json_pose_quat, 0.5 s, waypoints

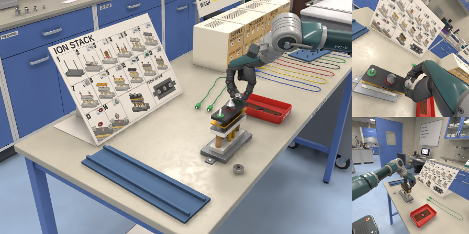R 439 -427 145, 1 1 -100, 94 -34 1, 19, tips 14 28 124, 24 62 126, 6 62 125, -10 40 62, -21 40 56. Base. Camera 167 528 636, 38 -78 -50, -90 -44 0
{"arm": {"position": [0.439, -0.427, 0.145], "rotation": [0.001, -0.818, -0.575, -0.006], "gripper": 0.019, "thumb": [0.014, 0.028, 0.124], "index": [0.024, 0.062, 0.126], "middle": [0.006, 0.062, 0.125], "ring": [-0.010, 0.040, 0.062], "little": [-0.021, 0.040, 0.056]}, "base": [0.000, 0.000, 0.000]}

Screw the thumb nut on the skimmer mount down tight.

{"arm": {"position": [0.439, -0.428, 0.144], "rotation": [0.003, -0.998, -0.058, -0.003], "gripper": 0.004, "thumb": [0.018, 0.043, 0.120], "index": [0.022, 0.054, 0.123], "middle": [0.006, 0.056, 0.122], "ring": [-0.010, 0.041, 0.057], "little": [-0.021, 0.041, 0.053]}}
